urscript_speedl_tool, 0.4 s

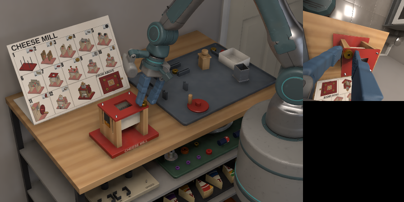R -29 1002 1371, -28 95 -16, -83 -32 -46, 32. Base. Camera 1165, 0 59 81, 100 -1 0

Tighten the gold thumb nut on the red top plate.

speedl(in_tool([0.006, -0.001, -0.002, -0.12, 0.23, -0.61]), a=5)
rq_move(164)
set_base([0.000, 0.000, 0.000])
